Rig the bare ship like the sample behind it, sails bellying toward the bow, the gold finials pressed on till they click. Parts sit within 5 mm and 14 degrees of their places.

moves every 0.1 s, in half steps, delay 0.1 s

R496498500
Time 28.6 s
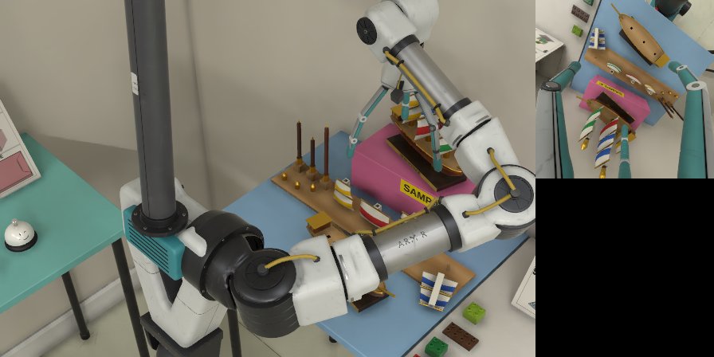C541 R554733540503600501431501572175t500404700i583548700m417548700e581700464

B495500506
B484500520
B469499538
B458498552
B453498558
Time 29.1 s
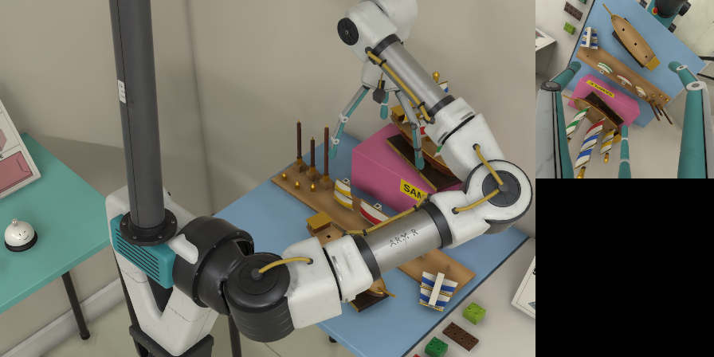C541 R542733541502600501426501567175t500404700i583548700m417548700e576700468

B455498556
B463498546
B476499530
R504500500
hold
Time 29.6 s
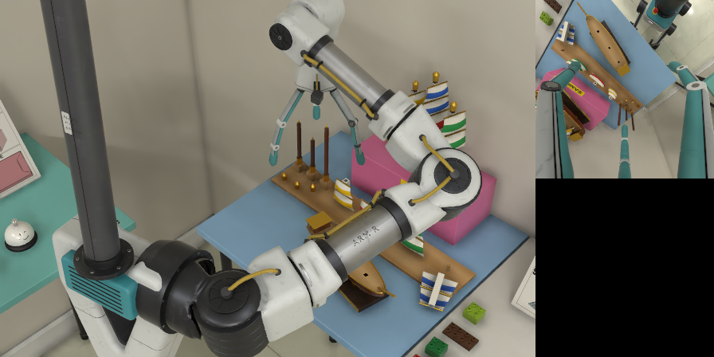C541 R515733541503600501416502554175t500404700i583548700m417548700e560701475

hold
hold
hold
hold
hold
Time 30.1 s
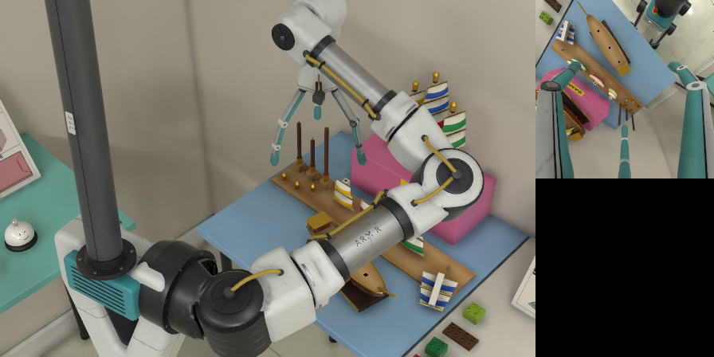C541 R516733542502600501416501554175t500404700i583548700m417548700e560701475

hold
R495498515500506500500t500501500i499500500m501500500e496488502
R498502536500514500500t500507500i494497500m506497500e488470507
R497512566500526500500t500512500i490494500m510494500e476448516
R497520590500538500500t500511500i490494500m510494500e463434526
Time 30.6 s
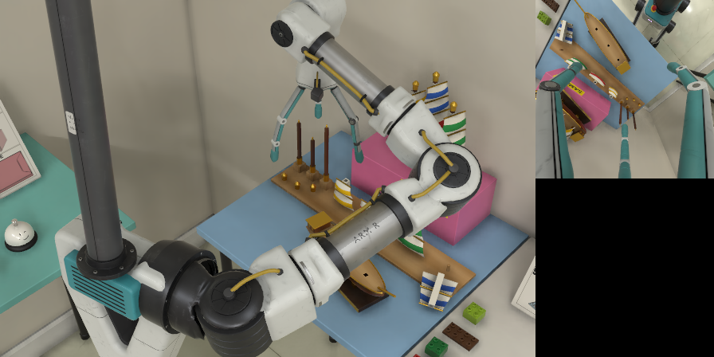C541 R516734545502600501418501558170t500409700i579546700m421546700e559698476

R497528607502544499500t500511500i491494500m509494500e452436540
R499530617502548499500t500511500i490495500m509494500e444456554
R498536620504550498500t500511500i491495500m509495500e441484570
R498538620504550498500t500511500i490495500m510495500e436504581
R496542621502550499500t500511500i491494500m510495500e429518584
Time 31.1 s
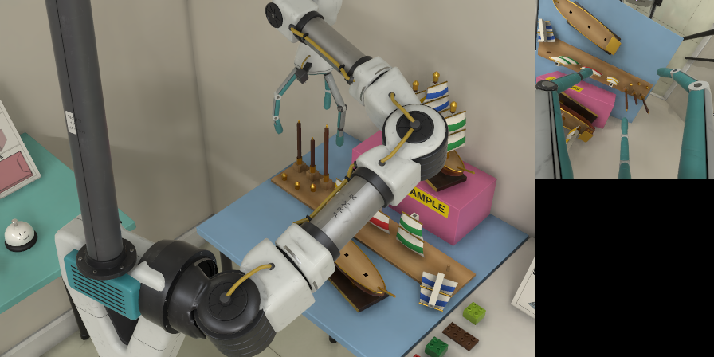C541 R515740568502600499441502581133t500428700i563537700m437536700e548687486

R498544620502550499500t500511500i491494500m510495500e422526587
R497544616501548497500t500511500i490494500m510494500e415530586
R497544606503544497500t500511500i490495500m510494500e408528582
R494542578503534497500t500511500i490495500m510494500e428530561
R495540550504522498500t500512500i490494500m510494500e456530540
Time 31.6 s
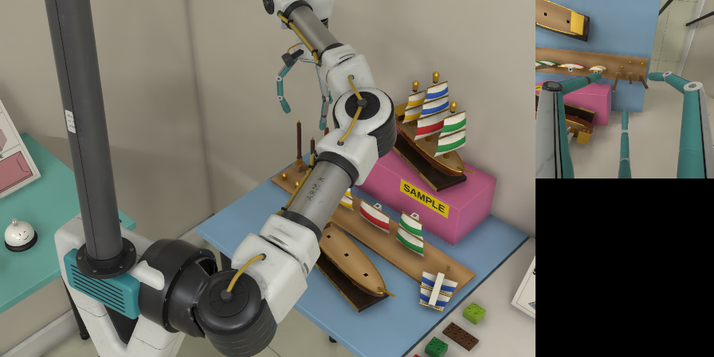C541 R514749592502600498473502596096t500446700i548528700m453528700e530691504

R499530524502512499500t500512500i490494500m510494500e479520517
Rt500512500i490494500m510494500e492514508
Rt500512500i490494500m510494500
Rt500512500i489494500m511494500
Rt500513500i489494500m511494500
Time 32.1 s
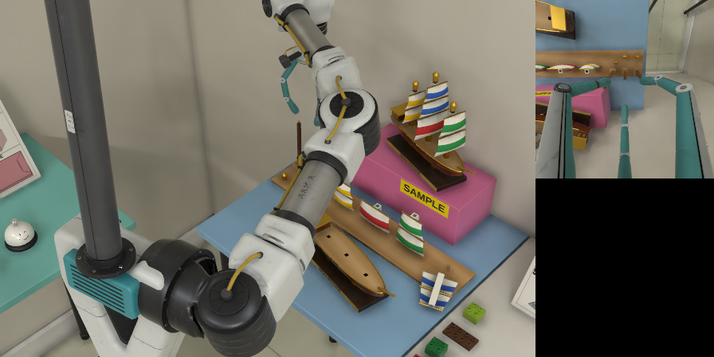C541 R514754597502600499480502598059t500466700i532519700m468518700e525695509

Rt500513500i489494500m511494500
Rt500512500i489493500m511493500
Rt500506500i490494500m505497500
Rt500504500i495497500m505497500
R495498498t500504499i496498499m505497499
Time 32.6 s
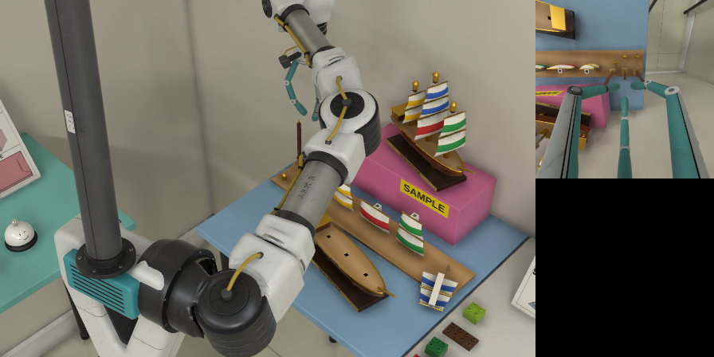C541 R514754597502600499480502598024t500483700i515509700m483510700e525695508

R492496497t500501500i499499500m502499500
Rm501499500
hold
hold
hold
R497516499
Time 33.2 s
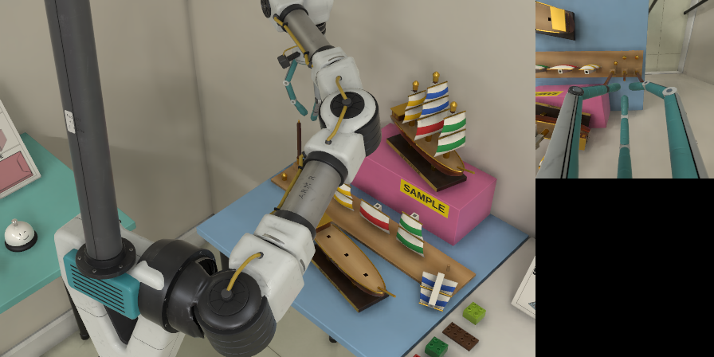C541 R513754597502600499480502598019t500484700i514508700m486508700e525695508

R497538499
R499568498
R502590499e517544499
R501602497
R499606498
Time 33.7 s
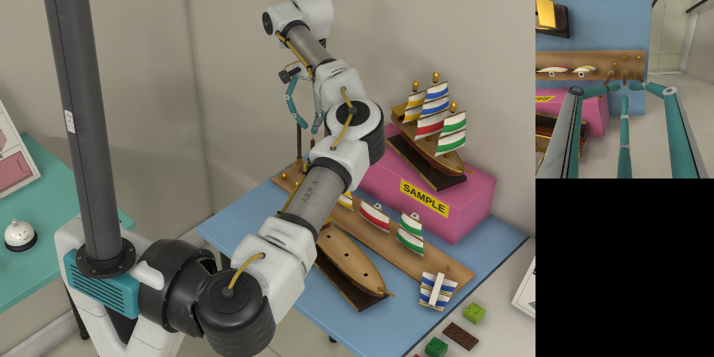C541 R514766597503600499480502598019t500484700i514508700m486508700e527700508

R497604499
R498596501
R497574499
R497552497
R497526497
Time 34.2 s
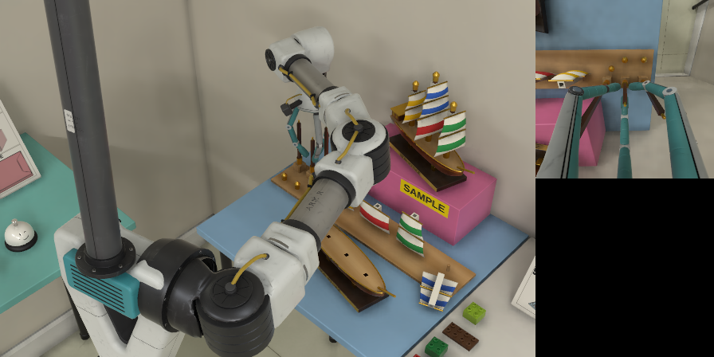C541 R514786597502600499480502598019t500484700i514508700m486508700e530710509

hold
hold
Rt500504500i497498500m503499500
Rt500506500i495497500m505498500
R497498499t500506500i495497500m505497500
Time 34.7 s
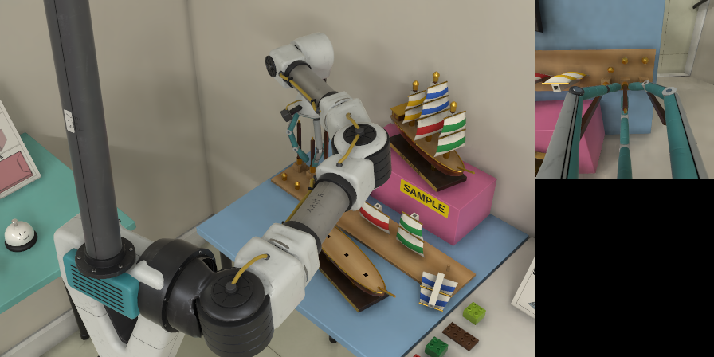C541 R514789597502600499480502598016t500486700i512507700m487507700e531712508

Rt500504500i496498500m505497500
Rt500502499i497499499m502498499
Rt500503499i497498499m502499499
R497496499
R497484499e494486502
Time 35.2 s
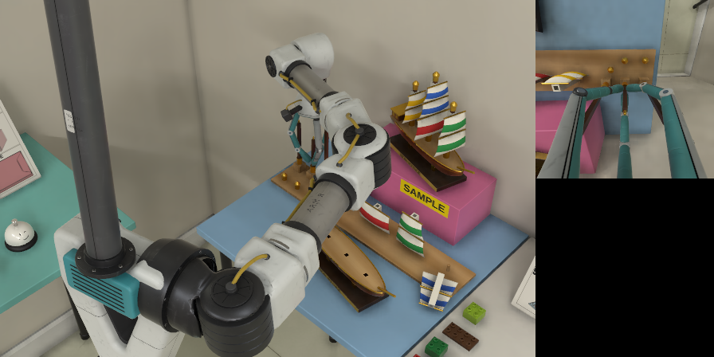C541 R514789597502600499480502598006t500491699i508505700m492505699e531713508

R497470499e494482502
R497460499
R497460497
R497470499
R497482499
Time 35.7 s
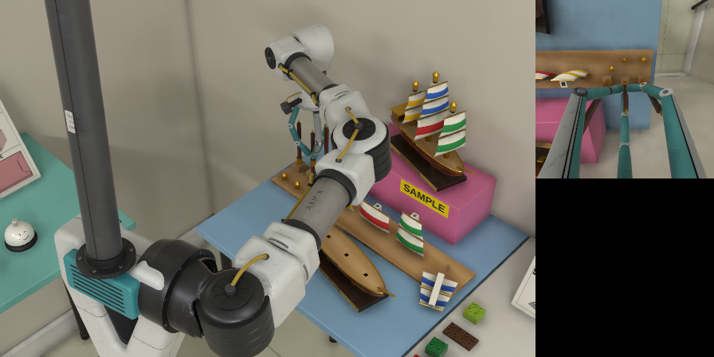C541 R514783597502600499480502598006t500491700i509505700m492505699e530709508

hold
hold
hold
R497476499
R497452497
R498414494
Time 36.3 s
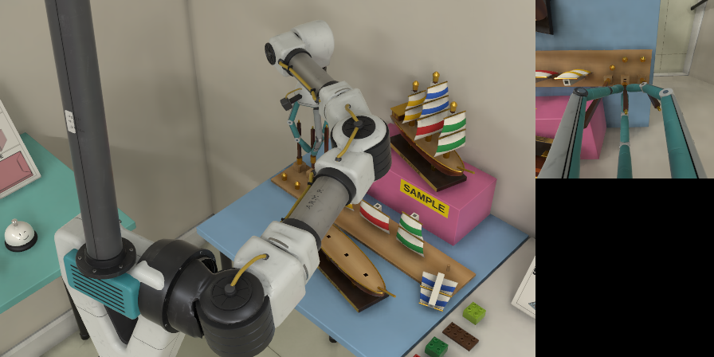C541 R514780597502600499480502598006t500491700i509505700m492505699e530708508

R497386493e486446497
R499366487e483434496
R498364479500502500500e487430490
R499378457500504500500
R503404429
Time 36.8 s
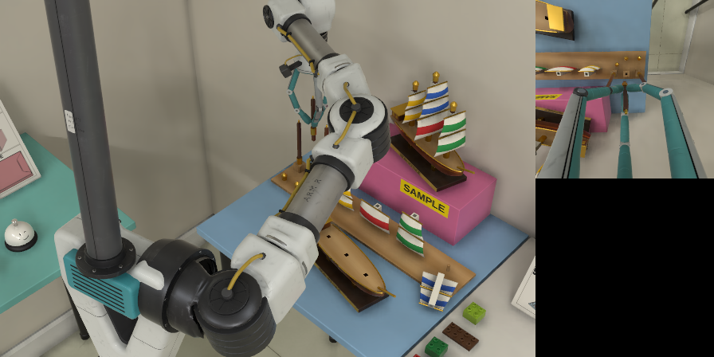C541 R514756595502600499480501598006t500491700i509505700m492505699e529696507

R508456399500506500500
R510504379500508500500
R510536370498508501500e602510401
R508546369498508501500e592512399
R504550370498508501500
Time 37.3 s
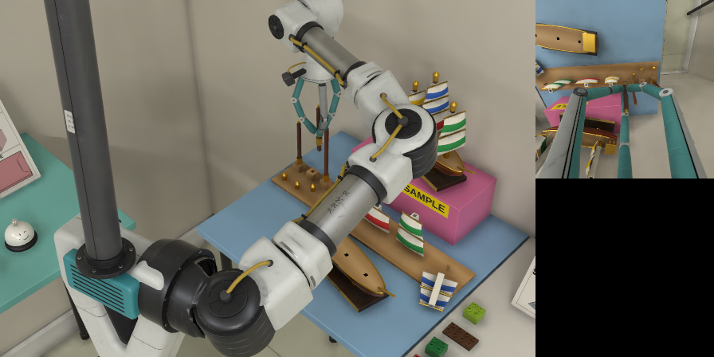C541 R516752573503600500485500599006t500491700i509505700m492505699e545691491

R502552369499508503500
R502554369499508503500
R502554371499508503500
R503556377498508501500e552526402
R501556393498508501500
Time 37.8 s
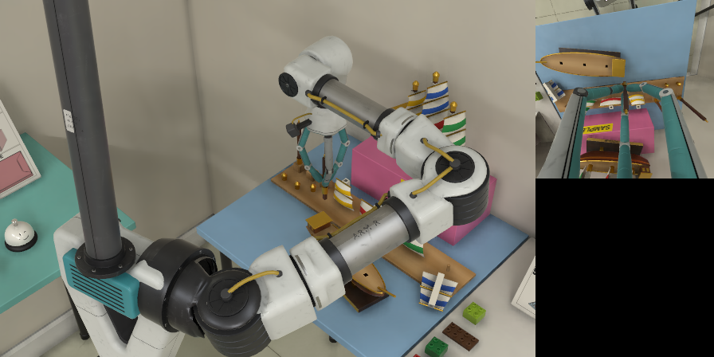C541 R518763545502600500491500600006t500491700i509505700m492505699e562695469

R501552426
R500546459
R499530483
hold
R497504499
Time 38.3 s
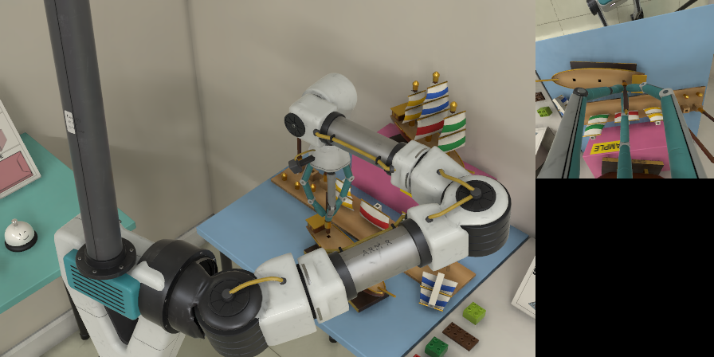C541 R519773533502600500494500600006t500491700i509505700m492505699e567700457

hold
hold
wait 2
R499498498500504500500
R502498499501508502500
R502500499
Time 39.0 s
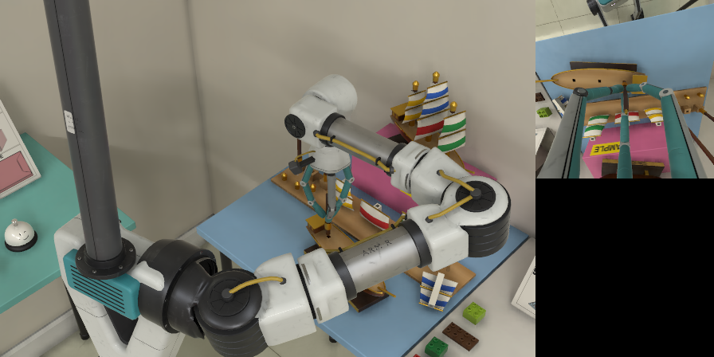C541 R519773533502600499494501600006t500491700i509505700m492505699e567700457

hold
R497502499
R497502499
R497504499
R498506501
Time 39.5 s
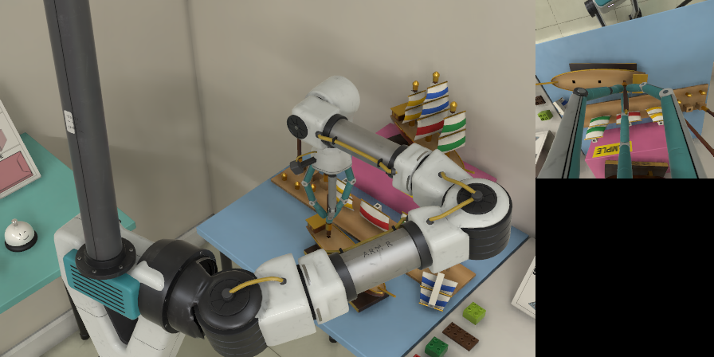C541 R519774533501600500497500600006t500491700i509505700m492505699e568701456

R497508499
R497508499
R497506499
R497502499
hold
